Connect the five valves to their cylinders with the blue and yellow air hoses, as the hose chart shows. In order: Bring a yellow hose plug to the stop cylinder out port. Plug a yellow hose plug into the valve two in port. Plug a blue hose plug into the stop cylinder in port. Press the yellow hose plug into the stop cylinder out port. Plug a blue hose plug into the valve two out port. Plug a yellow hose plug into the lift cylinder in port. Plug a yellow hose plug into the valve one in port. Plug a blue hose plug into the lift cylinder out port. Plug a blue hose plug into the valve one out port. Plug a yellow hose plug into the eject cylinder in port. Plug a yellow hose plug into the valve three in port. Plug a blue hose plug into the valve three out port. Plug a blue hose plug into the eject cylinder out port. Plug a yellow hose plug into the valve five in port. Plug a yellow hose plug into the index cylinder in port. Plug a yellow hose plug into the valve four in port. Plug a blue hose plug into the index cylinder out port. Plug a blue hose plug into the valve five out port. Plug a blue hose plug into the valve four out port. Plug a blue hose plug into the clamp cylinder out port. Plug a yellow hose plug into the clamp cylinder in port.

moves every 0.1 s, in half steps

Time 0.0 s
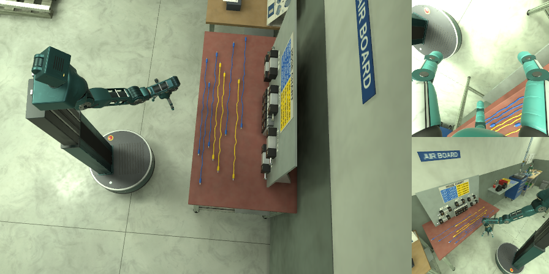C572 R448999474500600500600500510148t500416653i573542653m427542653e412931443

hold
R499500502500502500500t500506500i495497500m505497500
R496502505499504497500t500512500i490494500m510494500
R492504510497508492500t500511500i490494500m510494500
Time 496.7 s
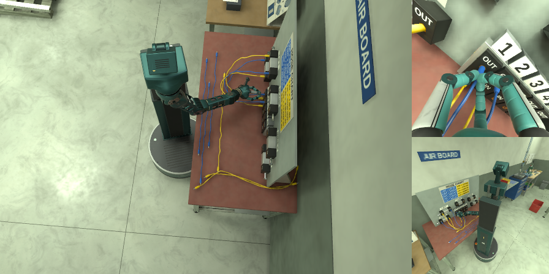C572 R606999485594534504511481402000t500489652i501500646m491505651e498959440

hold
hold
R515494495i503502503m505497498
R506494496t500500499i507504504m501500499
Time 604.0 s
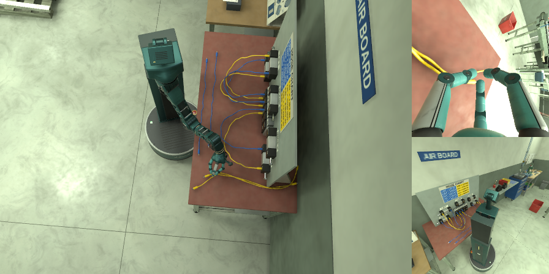C572 R529999349475564427408461498016t500483652i514508653m486508653e490999432

hold
hold
hold
hold
R498502499500504500500
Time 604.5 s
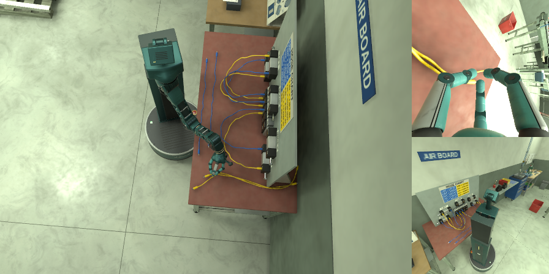C572 R529999349475564427408462498016t500483652i514508653m486508653e490999432

R495504496500508500500
R489506489500516500500
R485510483501522498500
R480512479501528498500
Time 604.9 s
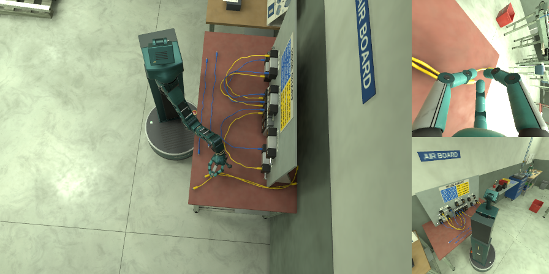C572 R527999347468564430408462507016t500483652i514508653m486508653e491999431

R478514479501532498500
R476514478500534500500
R476516478500534500500
R477514476501534498500
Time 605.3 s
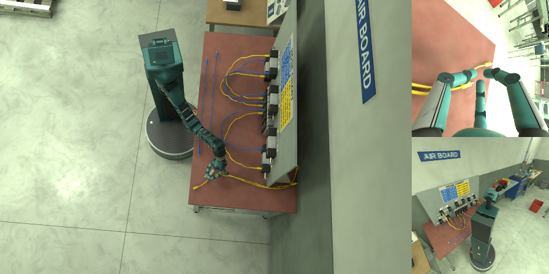C572 R522999343452565441412462529016t500483652i514508653m486508653e494999427

R477514476501534498500
R477514476501534498500
R477514476501534498500
R475514475501534498500
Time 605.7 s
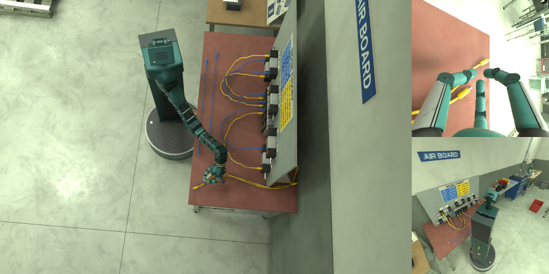C572 R517999339441566453420463548016t500483652i514508653m486508653e497994421

R477514476501534498500
R478514479501530498500
R481512482501524498500
R485510488500518500500
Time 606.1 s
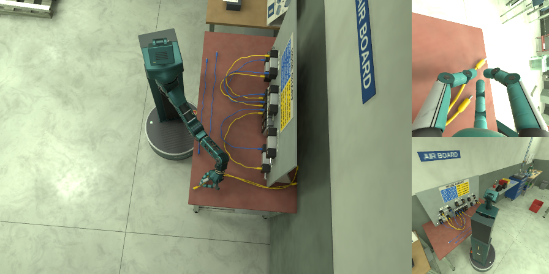C572 R511999334432567470435463566016t500483652i514508653m486508653e499986414

R492504493500512500500
hold
R501500498
hold
hold
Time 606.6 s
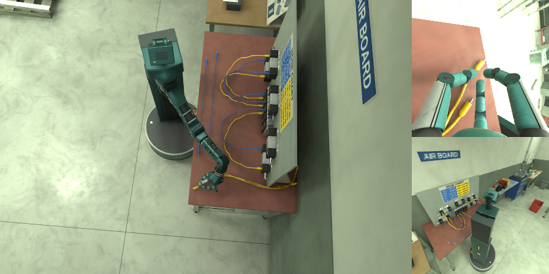C572 R510999333430567474438463570016t500483652i514508653m486508653e500984412

R498502499t500501500
R494506500
R490510498
R486514497
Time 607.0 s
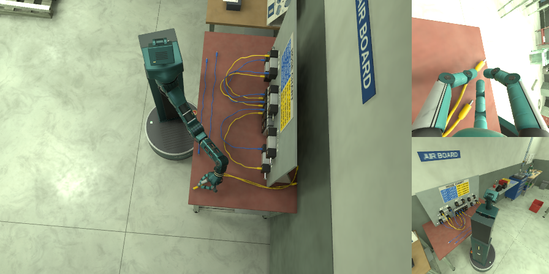C572 R509999333430567474438463570015t500484652i514508653m486508653e499984413

R485518494
R485520494
R489518496
R492518499
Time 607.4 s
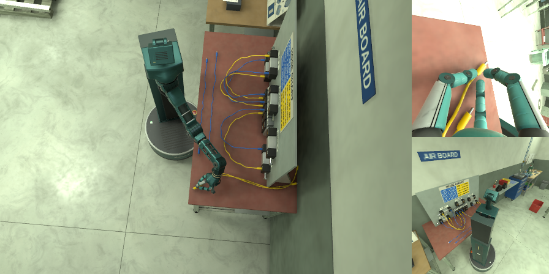C572 R506999332430567474438463570015t500484652i514508653m486508653e497986412

R494514500
R494512498
hold
R498504499
